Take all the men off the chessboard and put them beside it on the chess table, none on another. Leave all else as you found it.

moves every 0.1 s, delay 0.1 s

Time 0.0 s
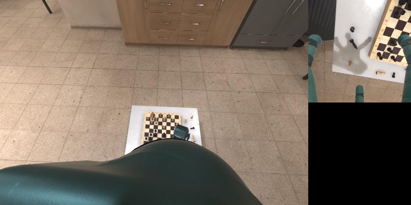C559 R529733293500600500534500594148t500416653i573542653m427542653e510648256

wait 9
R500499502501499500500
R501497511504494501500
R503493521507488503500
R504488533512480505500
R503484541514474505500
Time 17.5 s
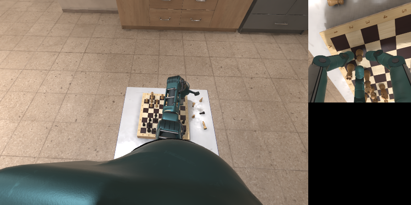C560 R539698370500600500423500436026t500479653i519511653m482511653e514631294

R500507500
R500502500500500500500
hold
hold
Rt500506500i495497500m505497500
hold
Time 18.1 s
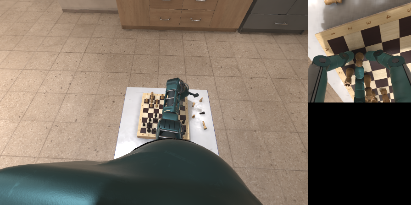C559 R539700370500600500423500436024t500480653i518510653m482510653e514631295

Rt500506500i495497500m505497500
Rt500506500i495497500m505497500
Rt500506500i495497500m505497500
Rt500506500i495497500m506497500
Rm504498499
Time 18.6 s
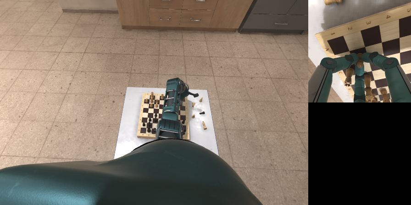C559 R539700370500600500423500436008t500489653i511507654m489506654e514631295

Rt500504497i494497496m506496496
Rt500508495i489494493m511494493
Rt500510494i486492491m514492491
R502497499i487493492
R506492497m513493492
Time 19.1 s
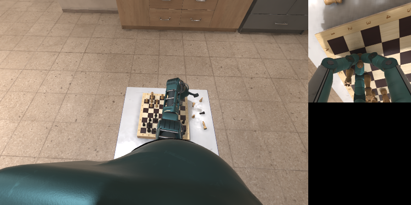C559 R539699370500600500423500436005t500490652i510506652m490506653e514631295

R514488493500502500500
R525485487500505500500
R535484481500509500500
R541484478500513500500
R543488476499515500500
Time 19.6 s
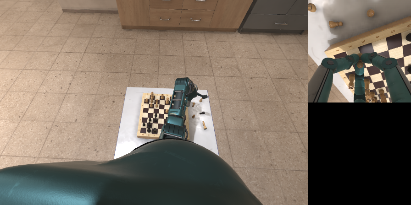C559 R553692363500600500416500446005t500490652i510506652m490506653e519634290

R544492476499516500500
R544498476500516500500
R543506477500516499500
R533520482500516499500
R518536491500516500500
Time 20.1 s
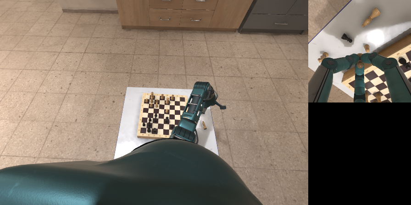C559 R575694351500600500404500473005t500490652i510506652m490506653e527633288

R506544497499515500500
R501541500499511499500
R500530500500507499500
R500519499
R500510500
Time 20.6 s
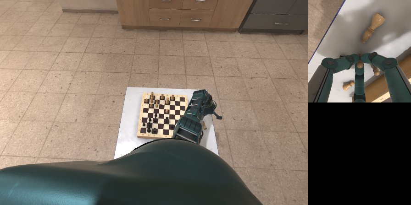C559 R576711350500600500400500490005t500490652i510506652m490506653e531626295

R499504500
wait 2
R499502499t500507496i491494495m509495495
Rt500502499i497498499m503498499
Rt500499500i501500500m499500500
Rt500499500i501501500
Rt500498500i501501500m499501500
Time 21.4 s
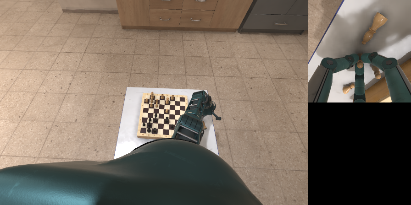C559 R576712350500600500400500490008t500489653i511506653m489506653e531626296

Rt500498500i502501500m498501500
Rt500494500i505503500m495503500
Rt500490499i508505499m492505499
Rt500492500i506503500
Rt500496500i503502500m496502500
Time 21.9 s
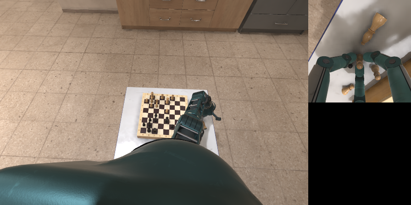C559 R576713350500600500400500490023t500480652i517510652m483510652e531626296

R500498500
R500489500
R500479500m501500500
R497466501500501500500t500501500
R493457503500502500500
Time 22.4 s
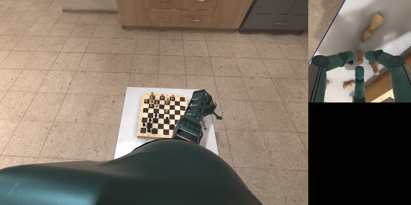C559 R576707350500600500400500490027t500478652i519511652m481511652e529630292

R481459508500503500500
R469468512500504500500
R460476515499504500500
R456481517499504501500
R455485518499504501500
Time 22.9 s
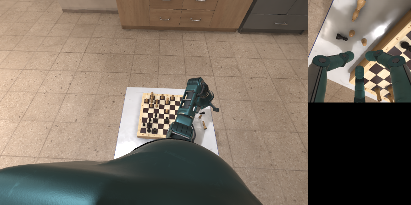C559 R562689355501600500400501496026t500479652i519511652m481511652e521631293

R456489519500504501500
R455491519500504500500
R455493518500504500500
R455493519500503500500
R456494518500503501500
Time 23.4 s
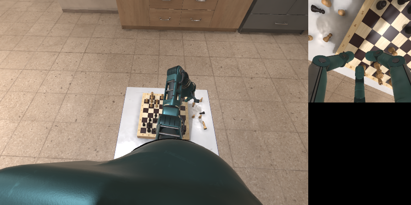C559 R538684365501600500400501504026t500479652i519511652m481511652e511627301

R460496517
R467499513
R481500508
R493500503
hold
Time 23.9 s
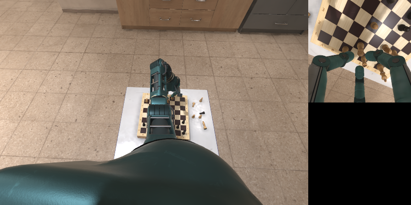C559 R523683371500600500400500506026t500479652i519511652m481511652e505621306

hold
R499518499
R499534499
R499532499
R500518500
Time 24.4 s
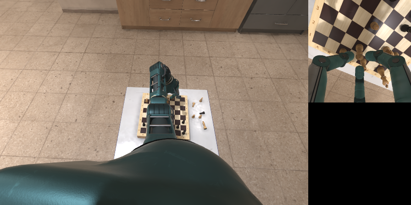C559 R522691371500600500400500506026t500479652i519511652m481511652e505620308

R500507500
hold
hold
Rt500503500i498499500m502499500
Rt500505500i496498500m504498500
Rt500505500
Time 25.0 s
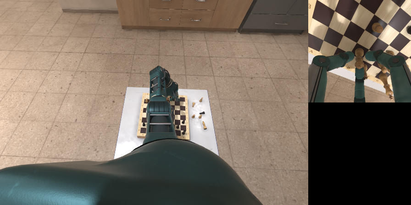C559 R522694371500600500400500506024t500481652i518510652m482510652e505620308

Rt500505500i496498500m504498500
Rt500505500i496498500m504498500
Rt500505500i496498500m504498500
Rt500505500i496498500m504498500
Rt500505500i496497500m504497500
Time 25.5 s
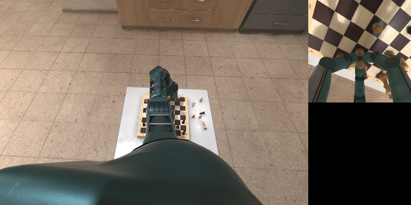C559 R522694371500600500400500506011t500488653i513507653m487507653e505620308

Rt500502499i497498498m503498498
Rt500505496i492495495m508495495
Rt500509494i488493492m512493492
Rm512493493
R501499500
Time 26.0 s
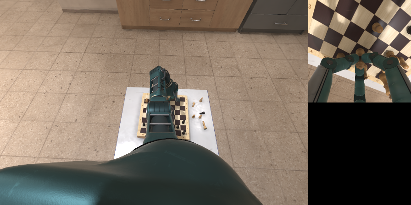C559 R522694371500600500400500506007t500490652i511506652m489506652e505620308

R504495499
R511492498
R523489495500499500500
R535488492500498500500
R540491490500496500500
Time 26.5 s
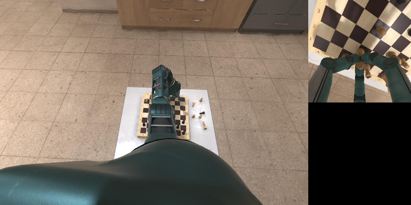C559 R529691370500600500400500505007t500490652i511506652m489506652e509623305

R542495489500495500500
R542499490500495499500
R542502491500495499500
R542505492500495500500
R541509491500495500500
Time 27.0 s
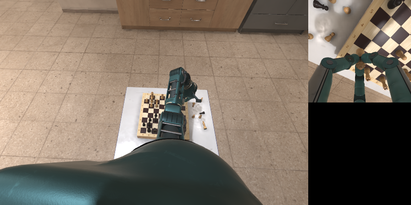C559 R551689365500600500400500496007t500490652i511506652m489506652e519626300

R536516492500495500500
R529523494500496499500
R518530497500497499500
R507532499500497499500
R501525499
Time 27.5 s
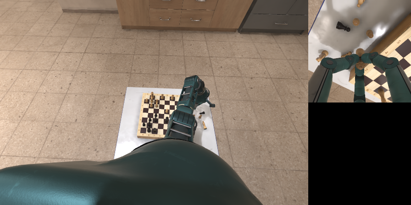C559 R565701362500600499401500488007t500490652i511506652m489506652e526622302

R499515499
R500507499501500500500
hold
hold
hold
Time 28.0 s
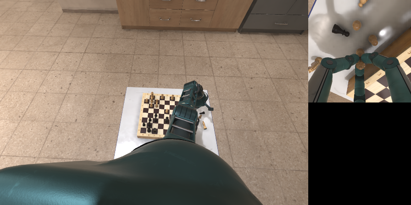C559 R566706361500600500401500487007t500490652i511506652m489506652e527621303

Rt500504498i494497497m506496497
Rt500499500i499500500m501500500
Ri501500500m499500500
Rt500499500i501501500m499501500
Rt500498500i502501500m498501500
Rt500497500i502501500m498501500
Rt500491500i507504500m493504500
Ri506503500
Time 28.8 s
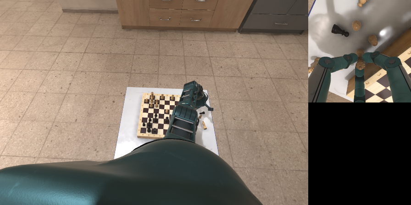C559 R565707361500600500401500487017t500485652i515508652m485509652e527621303

Ri504502500m496502500
hold
R500494501
R500485501
R497474501500498500500
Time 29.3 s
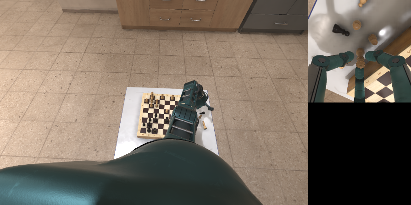C559 R565704361500600500401500487026t500479652i518511652m481511652e526623301

R492464503500495500500
R482464508500491500500
R472472515500486500500
R464482520499483500500
R461488521499483500500
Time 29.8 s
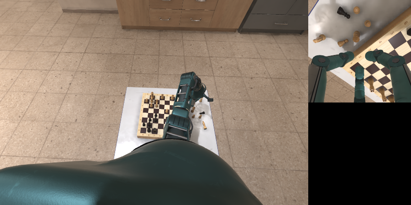C559 R555689367501600500405500469026t500479652i518511652m481511652e520628298

R459493522500485501500
R459497522500488501500
R461500521500492500500
R464502519
R474502513
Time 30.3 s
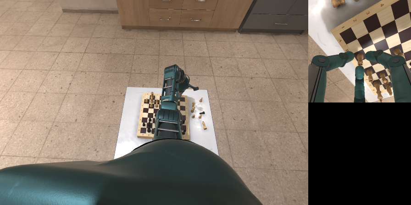C559 R534687378501600499412500452026t500479652i518511652m481511652e511623304

R488501506
hold
hold
hold
R501517501
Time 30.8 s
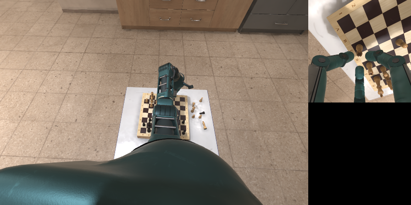C559 R531688379500600500412500452026t500479652i518511652m481511652e510622306

R502532501
R501530500
R500517500
R500507501501500500500
hold
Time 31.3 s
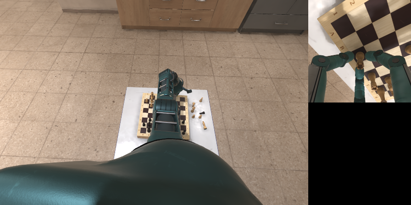C559 R531699379500600500412500452026t500479652i518511652m481511652e510617310

R500500500
hold
hold
Rt500502500i498499500m502499500
Rt500504500i496498500m504498500
Rm504498500
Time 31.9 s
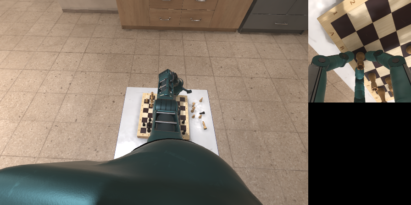C559 R531699379500600500412500452024t500480652i518510652m482510652e510618309

Rt500504500i496498500m504498500
Rt500504500i496498500m504498500
Rt500504500i496498500m504498500
Rt500504500i496498500m504497500
Rt500504500i496498500m505497500
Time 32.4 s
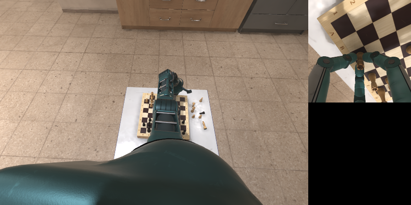C559 R531699379500600500412500452011t500486652i512507652m488507653e510618309

Rt500504500i496498500m505497500
Rt500501499i497498498m503498498
Rt500505497i492495495m508496495
Rt500508495i488493492m512493492
R500499500t500509495m512493492
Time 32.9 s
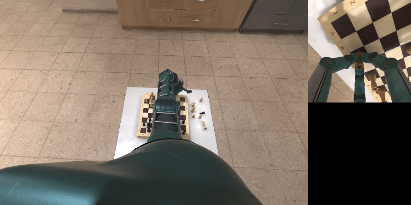C559 R531699379500600500412500452007t500488652i510506652m490506653e510618309

R500493499t500508496
R502487496
R509484486500503500500
R517484473500507500500
R523490464500511501500
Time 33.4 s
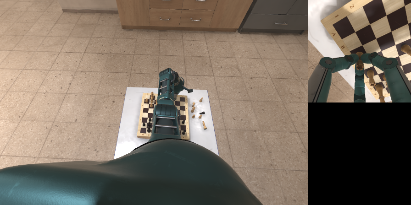C560 R534693376500600500411501455006t500489651i510506652m490506652e511627301

R527496460499514501500
R527501458499515500500
R525504458499516500500
R526507458499516500500
R527509458500516500500
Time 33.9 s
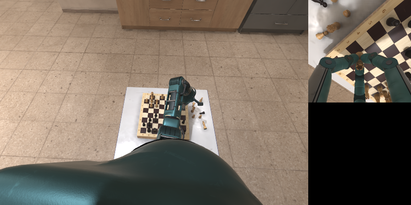C559 R547692355499600500402500479006t500489651i510506652m490506652e515637285

R526511459500515500500
R525513460499515499500
R525517462499516499500
R523522465499515500500
R517527476500512500500
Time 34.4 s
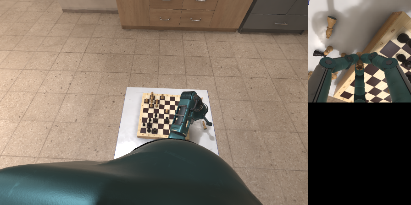C559 R561700334500600500400500507006t500489651i510506652m490506652e518642273

R510529486500509500500
R504523494
R501514499
R500506501
R500502500
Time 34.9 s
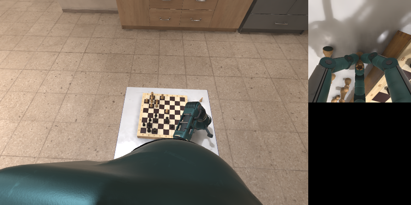C559 R564711328499600500402499518006t500489651i510506652m490505652e519642273

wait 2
Rt500504498i495496497m505497497
Rt500499500i499500500m501500500
Ri501500500m499500500
Rt500499500i501501500m499501500
Rt500498500i502501500m498501500
R500501500500501500500t500497500i502501500m498501500
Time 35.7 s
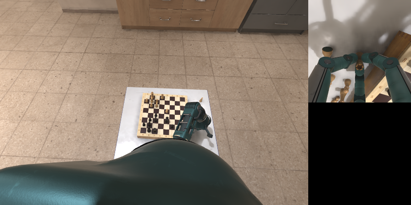C559 R564711328500600500402500518010t500487652i511507652m488507652e519642273

Rt500492500i507504500m493504500
Rt500494500
hold
hold
R500494500
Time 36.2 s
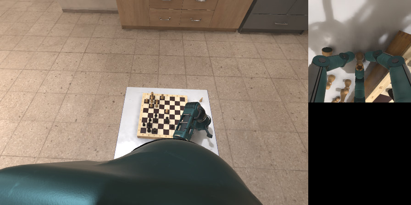C559 R564711328500600500402500518025t500480652i518510652m482511652e519642273

R500484500t500499500
R500473500500497500500
R500465500500492500500
R496462502500488500500
R488464505499487500500
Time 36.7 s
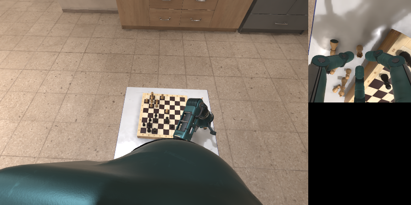C559 R564697329500600501400500509026t500479652i518511652m481511652e517643271

R478472508499487500500
R468483512500487500500
R464494513500490500500
R465502512
R474504509500499501500
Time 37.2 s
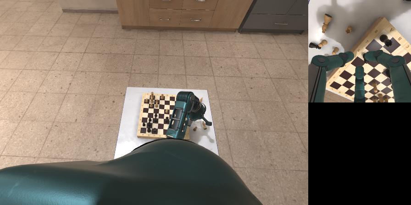C559 R548689334501600500400501490026t500479652i518511652m481511652e512644270

hold
hold
R500500500
hold
R499509501
